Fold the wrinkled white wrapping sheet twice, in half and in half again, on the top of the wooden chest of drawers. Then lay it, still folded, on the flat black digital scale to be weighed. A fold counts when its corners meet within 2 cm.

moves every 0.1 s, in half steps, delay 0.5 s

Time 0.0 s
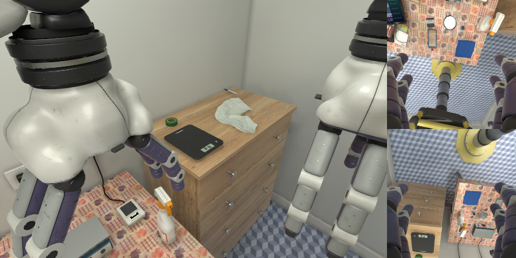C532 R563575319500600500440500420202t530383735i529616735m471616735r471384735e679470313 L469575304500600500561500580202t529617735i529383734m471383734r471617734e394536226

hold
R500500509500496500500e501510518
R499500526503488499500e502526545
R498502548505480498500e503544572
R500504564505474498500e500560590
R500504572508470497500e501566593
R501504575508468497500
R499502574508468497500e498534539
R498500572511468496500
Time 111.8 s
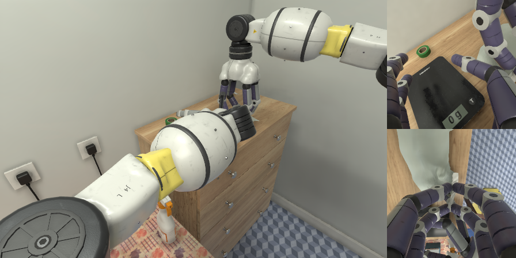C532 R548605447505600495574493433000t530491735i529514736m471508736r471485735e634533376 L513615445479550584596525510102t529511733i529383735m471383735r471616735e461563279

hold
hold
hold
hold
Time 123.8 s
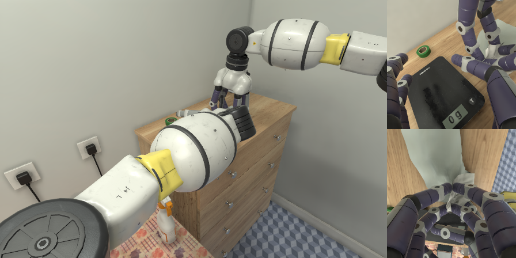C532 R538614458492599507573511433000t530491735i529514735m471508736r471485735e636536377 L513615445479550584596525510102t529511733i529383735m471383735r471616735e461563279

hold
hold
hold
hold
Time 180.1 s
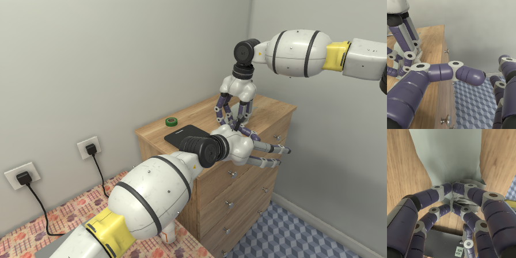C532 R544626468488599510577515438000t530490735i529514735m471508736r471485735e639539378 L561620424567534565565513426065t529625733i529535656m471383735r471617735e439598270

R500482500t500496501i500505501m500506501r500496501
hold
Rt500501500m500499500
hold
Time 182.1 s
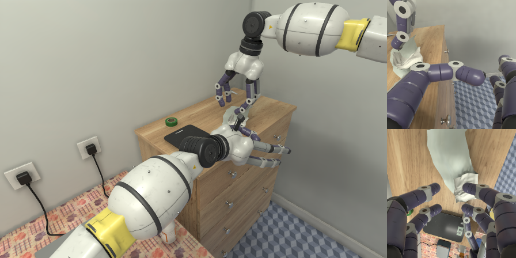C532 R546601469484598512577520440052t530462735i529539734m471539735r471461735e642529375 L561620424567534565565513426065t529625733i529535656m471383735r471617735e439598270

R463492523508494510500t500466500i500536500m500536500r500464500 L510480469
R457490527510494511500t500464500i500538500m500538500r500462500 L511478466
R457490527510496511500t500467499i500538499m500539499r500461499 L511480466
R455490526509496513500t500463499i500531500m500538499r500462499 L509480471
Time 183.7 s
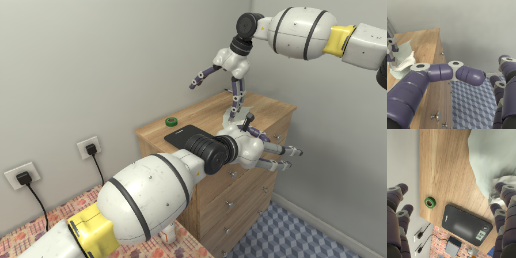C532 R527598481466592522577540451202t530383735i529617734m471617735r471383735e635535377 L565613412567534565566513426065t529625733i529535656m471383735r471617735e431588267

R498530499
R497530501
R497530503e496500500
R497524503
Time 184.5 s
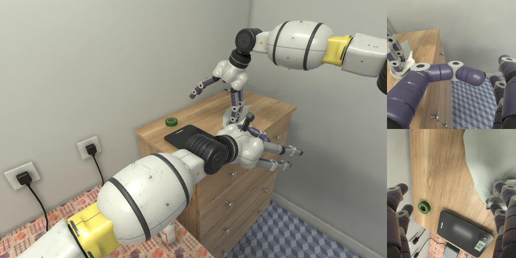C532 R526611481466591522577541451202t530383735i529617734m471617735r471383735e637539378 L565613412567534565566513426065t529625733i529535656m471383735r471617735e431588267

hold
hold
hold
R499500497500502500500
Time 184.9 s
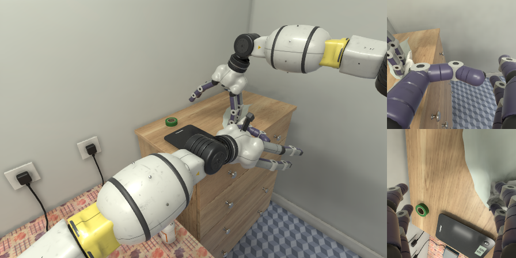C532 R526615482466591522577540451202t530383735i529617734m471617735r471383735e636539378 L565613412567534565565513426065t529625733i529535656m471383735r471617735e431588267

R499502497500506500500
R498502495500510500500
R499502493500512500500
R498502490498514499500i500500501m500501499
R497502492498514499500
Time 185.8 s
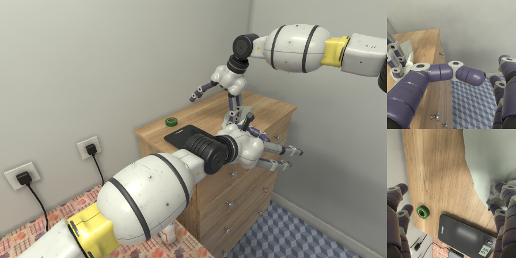C532 R526615480468592524573540444202t530383735i529617734m471616735r471383735e636537378 L565613412568534565565513426065t529625733i529535656m471383735r471617735e431588267

R497502492500512500500i500500499e498496499
R497500492500512500500e502502501
R498502495498510499500
R497502497498508499500e499504502
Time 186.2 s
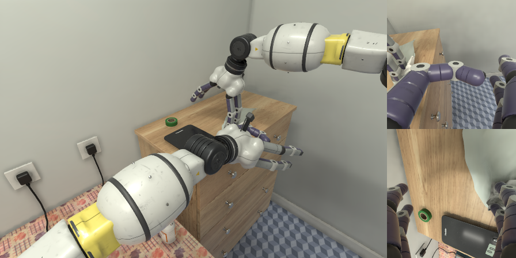C532 R525615479472592527567539437202t530383735i529617735m471617734r471383735e636534377 L565613412568534565565513426065t529625733i529535656m471383735r471617735e431588267

hold
hold
hold
hold
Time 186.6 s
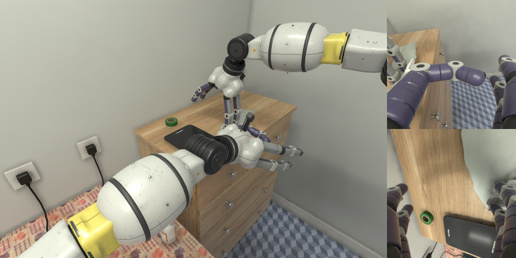C532 R525615477475593528560538430202t530383735i529616735m471617735r471383735e635533376 L565613412567534565565513426065t529625733i529535656m471383735r471617735e431588267

L506500505499498502500
Rm500500499 L515500511498496504500
L525500518496494505500
L528502521495492506500
L526504521495490506500
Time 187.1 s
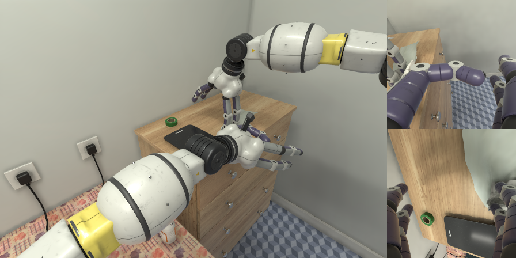C532 R525615477476593529559537428202t530383735i529617734m471617735r471383735e635533376 L565613412567534565565513426065t529625733i529535656m471383735r471617735e431588267

L524508520497488507500
Rm500500501 L519510517497490507500
L515508516495490506500
L509508515495490506500
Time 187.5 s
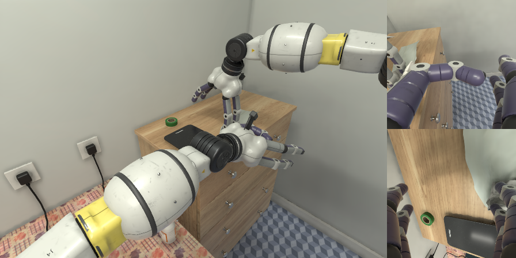C532 R525615477476593528559537428202t530383735i529617734m471616734r471383735e634533376 L568613414565536566567513427065t529625733i529535656m471383735r471617735e435585270

R499500497 L506512511497490507500
L499514511498492505500
L495516511498496504500
Rm500500499 L492520514
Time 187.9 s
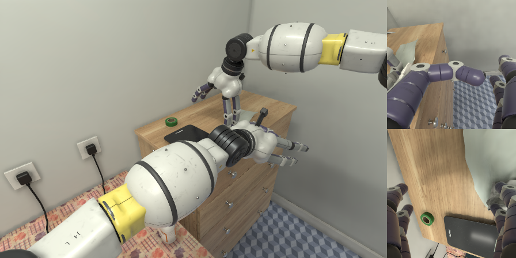C532 R525615477476593528559537428202t530383735i529617734m471617734r471383735e634533377 L573615419559542569571514431065t529625733i529535656m471383735r471617735e443581274

L492524514
L492524514
Ri500501500 L493522510
L497520507
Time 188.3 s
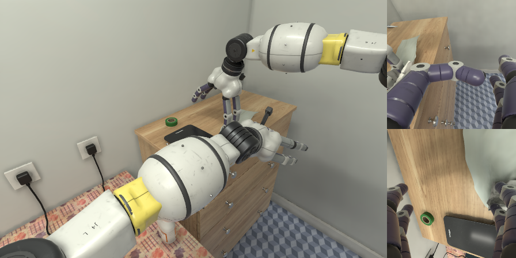C532 R525616477476593528559537428202t530383735i529617734m471617735r471383735e635533376 L573618422552546571575515435065t529625733i529535656m471383735r471617735e448579276

Rm500503500 L498516505
Ri500501500
hold
Rm500502499 L499502502
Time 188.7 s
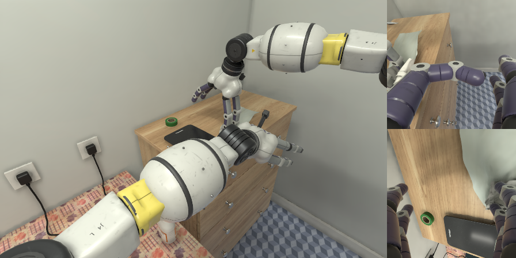C532 R525615477476593529559537428202t530383735i529616735m471615735r471383735e635533376 L572623425552547572575516436065t529625733i529535656m471384735r471617735e450581276

hold
Ri500502499m500503498
hold
L500500500
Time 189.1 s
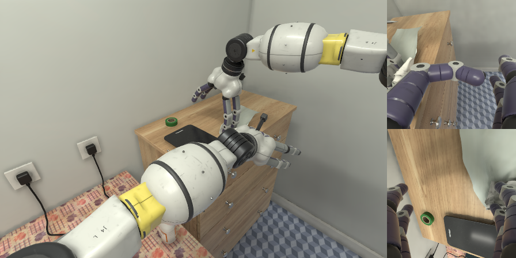C532 R525615477476593529559537428202t530383735i529616735m471616735r471383735e635533376 L571626426552547572575516436065t529625733i529535656m471384735r471617735e450582276

L501498498
L504494495
L508488493
Rm500501500 L511484490
L515482487502500496500
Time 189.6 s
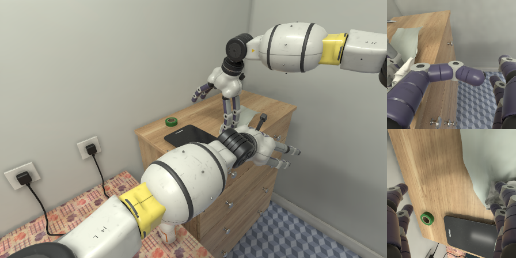C532 R525615477476593528559537428202t530383735i529617735m471617734r471383735e635533376 L571626426552547572575516436065t529625733i529535656m471384735r471617735e450583276

L517482488502502495500
Rm500499501 L518484490503502493500
Ri500499500 L518484495503502493500
Rm500498501 L518486499503504493500
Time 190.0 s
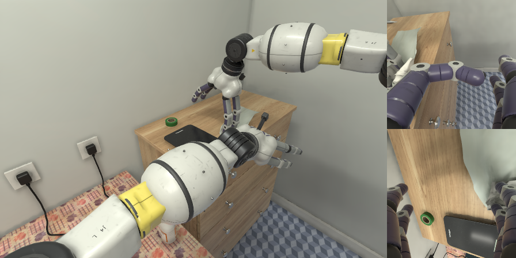C532 R525616477476593528559537428202t530383735i529618734m471618734r471383735e635533376 L572624425552547572575516436065t529625733i529535656m471384735r471617735e450582276

L517488506502506495500e509498504
L517490512502506495500
L519488517502506495500
L516490518502506495500
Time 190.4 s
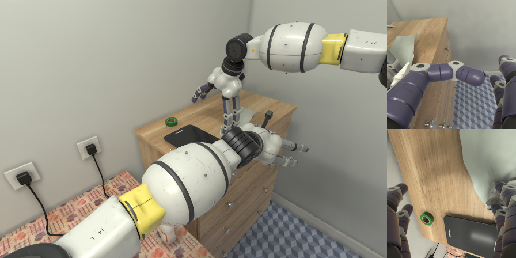C532 R525616477476593528559537428202t530383735i529618734m471618734r471383735e635533376 L576620422554543572575514436065t529625733i529535656m471384735r471617735e449582276

L510494518501504494500
L498502519
L491506520e508506502
L486512520
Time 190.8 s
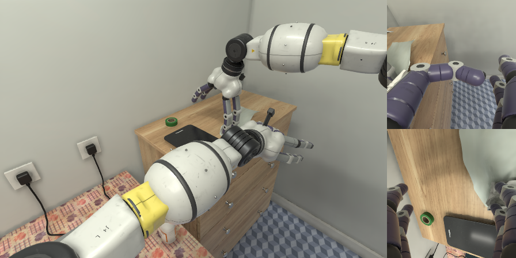C532 R525616477476593528559537428202t530383735i529617734m471617735r471383735e634534376 L580617424559540571573512433065t529625733i529535656m471384735r471617735e451583277

L485514519502500501500
L483514519
L484516517
L488520512
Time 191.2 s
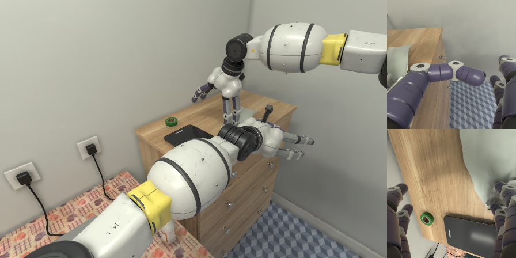C532 R525616477476593528559537428202t530383735i529617734m471617735r471383735e635533376 L581616428562538569572509431065t529625733i529535656m471384735r471617735e455584278

L491522509
Ri500501500 L495520506
L497518503
Rm500500499 L499514502
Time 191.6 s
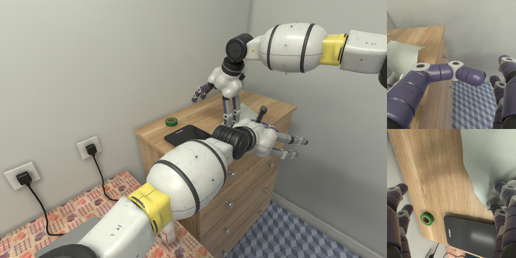C532 R525615477476593528559537428202t530383735i529616734m471617735r471383735e635534376 L578619432562538569571510430065t529625733i529535656m471384735r471617735e457587278

hold
Ri500502500m500501499
hold
Rm500501500
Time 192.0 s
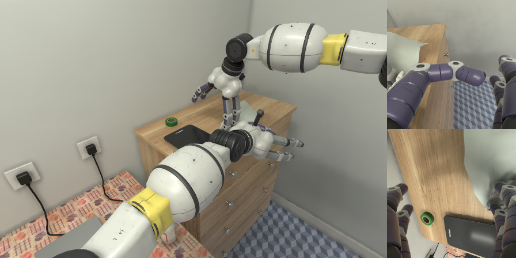C532 R525615477476593529559537428202t530383735i529616735m471617735r471383735e635534376 L577623433562537569571511431065t529625733i529535656m471384735r471617735e458591278

hold
Ri500502499
L499504497
L498504495498498499500
L497504492497496501500
Rm500501500 L494504489497496501500
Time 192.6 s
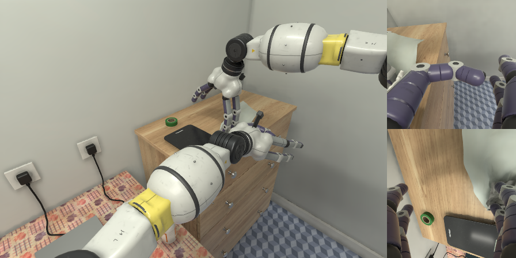C532 R525615477476593529559537428202t530383735i529616735m471617734r471383735e635534376 L577624434561537570571511431065t529625733i529535656m471384735r471617735e458591278

Ri500501499 L492504488497496501500
L494504489497494503500e488472497
L496504489497494503500
R502500501 L498504490497496503500
Ri500499500
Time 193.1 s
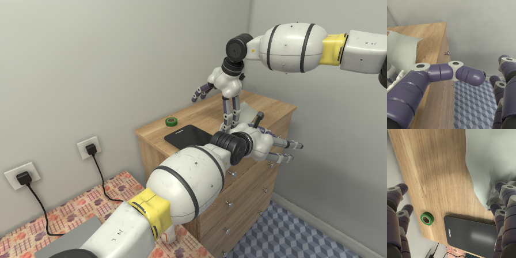C532 R525615477476593528559537428202t530383735i529617735m471616734r471383735e635534376 L576625433560538570572512432065t529625733i529535656m471384735r471617735e456589278

hold
R499500502i500498501
R498500504502498501500i500498501m500503499
R496500505504498502500
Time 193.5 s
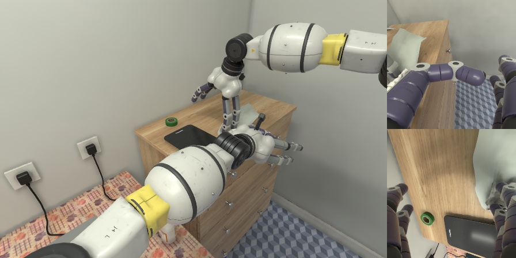C532 R525615477476593528558537428202t530383735i529618734m471616735r471383735e634533376 L575625430557539572574513434065t529625733i529535656m471384735r471617735e454585278

R495498506504500502500
R492496507505500502500i500498501
R490496508505498504500
R490496507505500504500
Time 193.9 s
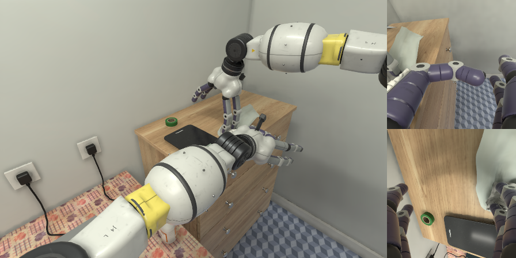C532 R525615477476593528558537428202t530383735i529618734m471616735r471383735e634533376 L575626430556540572574514434065t529625733i529535656m471384735r471617735e453584277

R490496508505500504500m500499500
R490496507505500504500
R492496507505500502500 L500500500
R495498506i500501500
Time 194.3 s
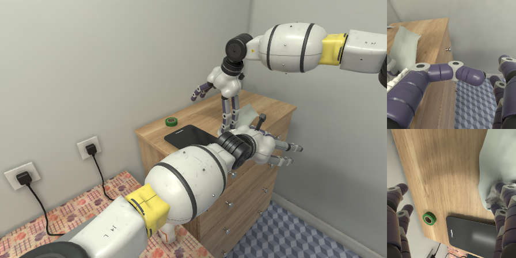C532 R523615478475592531558540429202t530383735i529617734m471618734r471383735e634533376 L575626430556541572574513434065t529625733i529535656m471384735r471617735e453584277

R496498505503500503500
hold
hold
Ri500499500
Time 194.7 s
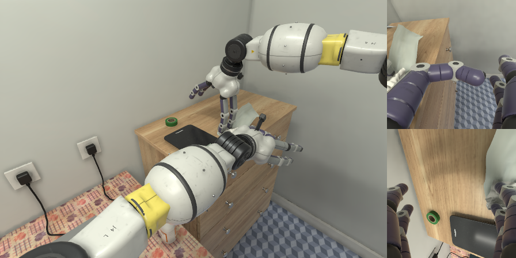C532 R521614480473590533557543430202t530383735i529616735m471618734r471383735e634533376 L575626430556541572574513435065t529625733i529535656m471383735r471617735e453584277

hold
Ri500499500
hold
hold
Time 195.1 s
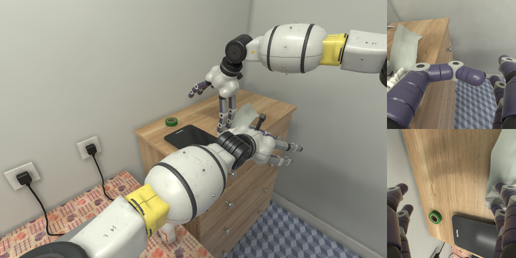C532 R520613481471589535556545431202t530383735i529618735m471617734r471383735e635533376 L575626430556541572574513435065t529625733i529535656m471383734r471617735e453584277

L501488494
L498472486
L489464471
L481462454
L473470444
L468482441502502496500
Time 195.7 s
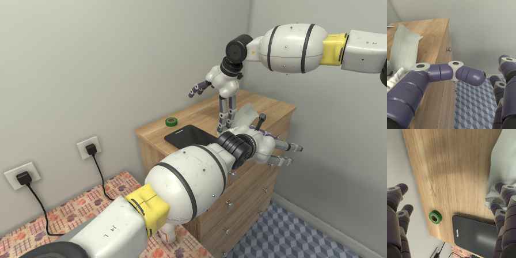C532 R520613481471589535556545431202t530383735i529617734m471617734r471383735e635533376 L575626430556541572575513435065t529625733i529535656m471383734r471617735e453584277

L466488440504506491500
L465494442506508487500
L461496445507510485500e428532456
L461498445507510485500
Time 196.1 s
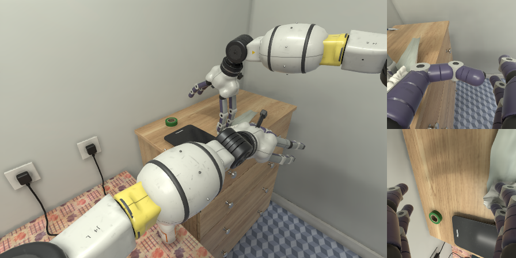C532 R520613481471589535556545431202t530383735i529617735m471617734r471383735e635533376 L572618423556540573575513435065t529625733i529535656m471383734r471617735e446580275

L460500444507508485500
L461502447508508486500
L464502457508508488500
L473502468504508491500
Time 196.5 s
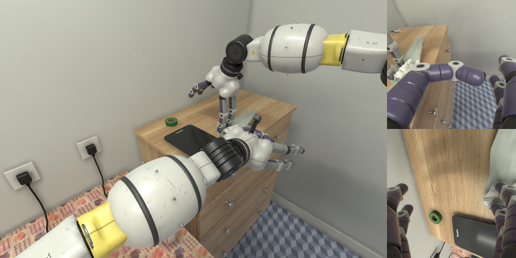C532 R520613481471589535556546431202t530383735i529617735m471617734r471383735e635533376 L564614411558535573575512435065t529625733i529535656m471383734r471617735e430586267

L488502483
hold
L502502501
hold
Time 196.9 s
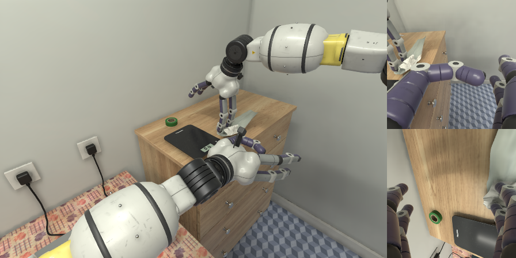C532 R520613481471589535556546431202t530383735i529617735m471617734r471383735e635533376 L556613399564525572573509432065t529625733i529535656m471383734r471617735e416597256

L500500500500500500500
R505500502500504500500
R513502506498510499500 L500500500
R519502506499516497500e498500499
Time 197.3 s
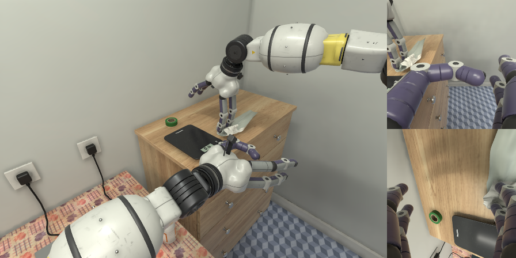C532 R520613481471589535556545431202t530383735i529617735m471617734r471383735e635533376 L552613394568521571571507430065t529625733i529535656m471383734r471617735e411598252

R523502508499520497500
R526502510498522499500e500500500
R528502511496522498500
R529504509497522497500e497502501
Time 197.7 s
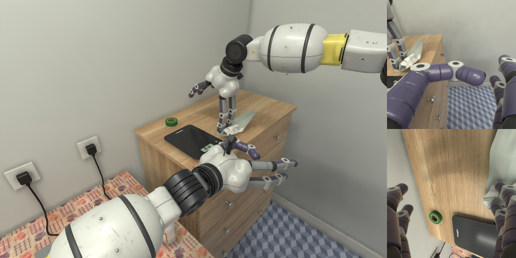C532 R521613481472589535555545430202t530383735i529617735m471617734r471383735e635533376 L552613394568521571571507430065t529625733i529535656m471383734r471617735e411598252

R527502508499522497500
R528502506499522497500e497502501
R528502506497520497500
R531504505496520498500
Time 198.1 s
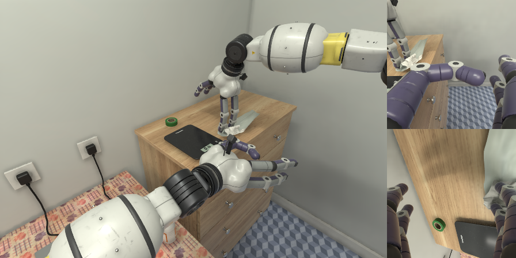C532 R526614483478590538545544422202t530383735i529617735m471617734r471383735e635532376 L552613394568521571571507430065t529625733i529535656m471383734r471617735e411598252

R529502504496522498500e499502502
R531502503497522497500
R527504504499520497500
R514502502499512497500
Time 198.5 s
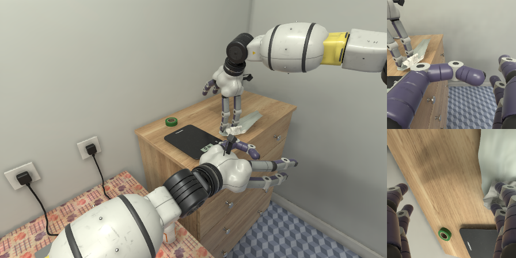C532 R533614485485591539531542415202t530383735i529617735m471617734r471383735e635533376 L552613394568521571571507430065t529625733i529535656m471383734r471617735e411597252

R504498500
R500500500
hold
R500500500500500500500
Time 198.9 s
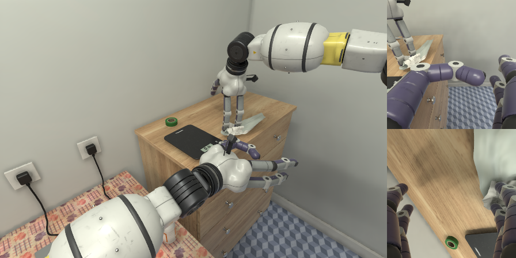C532 R540615486493592539516539409202t530383735i529617735m471617734r471383735e635533376 L552613394568521571571507430065t529625733i529535656m471383734r471617735e411597252

hold
hold
hold
hold
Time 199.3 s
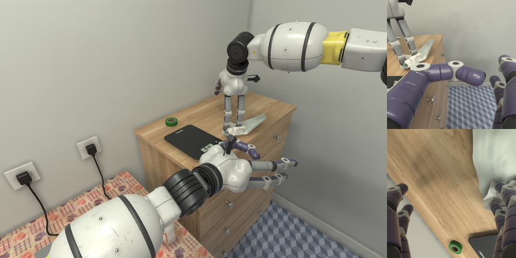C532 R542615486495592539511539409202t530383735i529617735m471617734r471383735e635532376 L552613394568521571571507430065t529625733i529535656m471383734r471617735e411597252

hold
R503496499
R504494500500504500500e502506501
R513496501498510499500
R522502501497516501500
R523502502497520501500e499504502
R526502501496522498500
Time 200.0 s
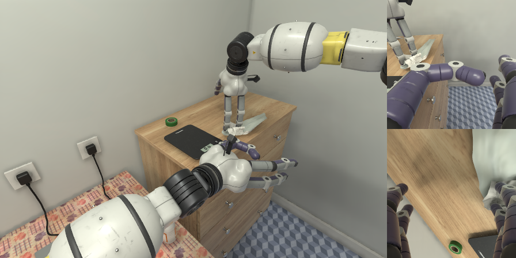C532 R542615486495592538511539409202t530383735i529617735m471617734r471383735e635532376 L552613394568521571571507430065t529625733i529535656m471383734r471617735e411597252

R524504500496522498500e494510504
R524504500496522498500
R527504499498522499500e497508503
R523504497498522499500
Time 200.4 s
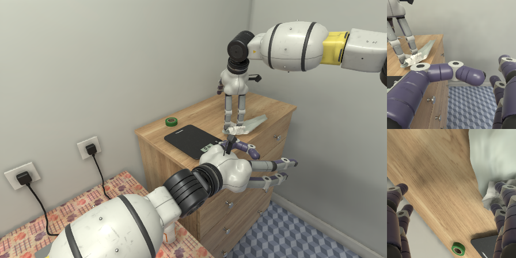C532 R545614486498592538504538408202t530383735i529617735m471617734r471383735e635533376 L552613394568521571571507430065t529625733i529535656m471383734r471617735e411598252

R524506496496522498500
R526504496496522500500
R524502496496522500500e498506504
R525502494496522498500
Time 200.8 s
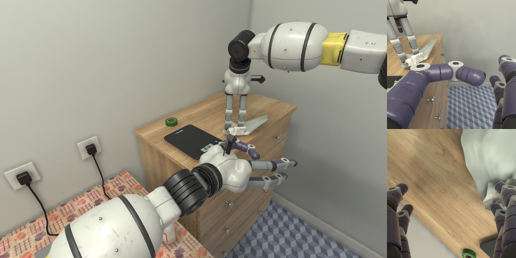C532 R551615486504593536488536407202t530383735i529617735m471617734r471383735e635534377 L552613394568521571571507430065t529625733i529535656m471383734r471617735e411597252

R523504493496520498500
R524502491497520501500
R520500494497518501500
R515500496498512499500
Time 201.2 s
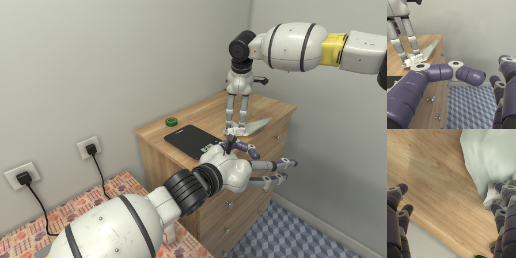C532 R556616485509594532472534410202t530383735i529617735m471617734r471383735e634535377 L552613394568521571571507430065t529625733i529535656m471383734r471617735e411598252

R505500498
hold
R501500498498500499500
hold
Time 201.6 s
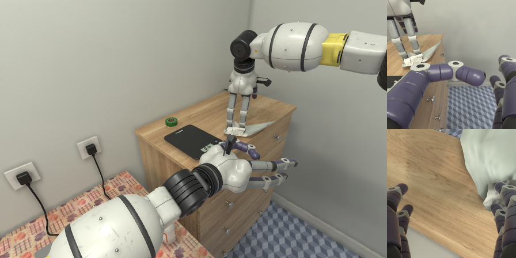C532 R562616483514595529457532416202t530383735i529617735m471617734r471383735e635535377 L552613394568521571571507430065t529625733i529535656m471383734r471617735e411597252

hold
hold
R500492500
R499484502
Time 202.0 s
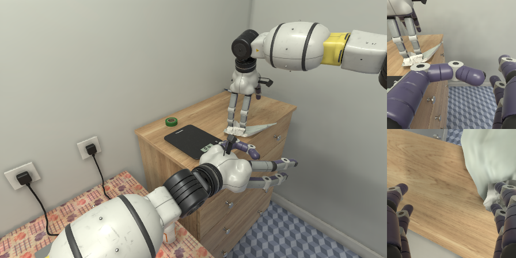C532 R564616483515595527452531418202t530383735i529617735m471617734r471383735e635534377 L552613394568521571571507430065t529625733i529535656m471383734r471617735e411597252

R499474502500498500500e496498498
R497468501500496500500
R497464503500496500500e498502499
R497462503500496500500e497506501
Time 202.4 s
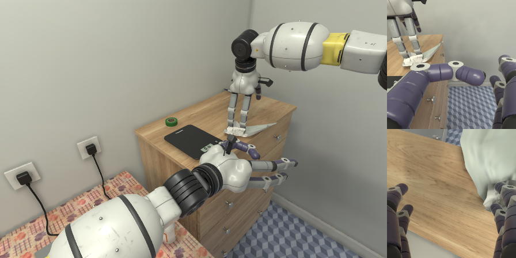C532 R564616483516595526452531418202t530383735i529617735m471617734r471383735e635535377 L552613394568521571571507430065t529625733i529535656m471383734r471617735e411597252

R497466503500494500500e497506503
R494472504501492498500e495506502
R495484502
R497494501
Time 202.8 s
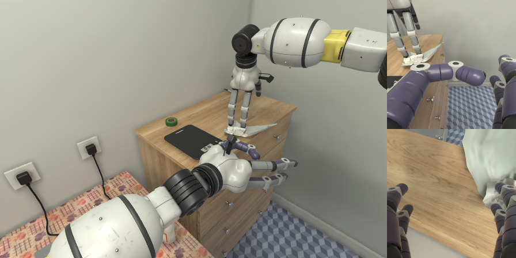C532 R564611483515595527453531417202t530383735i529617735m471617734r471383735e634534376 L552613394568521571571507430065t529625733i529535656m471383734r471617735e411597252

hold
hold
R505506504
R509512509500498500500
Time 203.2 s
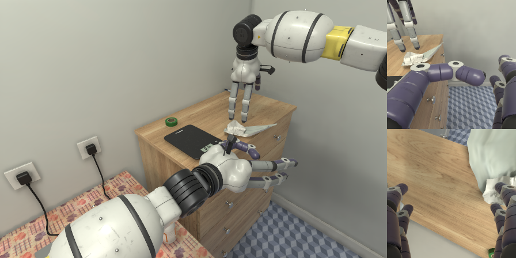C532 R563603484513595527458530415202t530383735i529617735m471617734r471383735e634535377 L552613394568521571571507430065t529625733i529535656m471383734r471617735e411598252

R513522510500500500500
R514526508500506500500
R510526507
R508526506500504500500
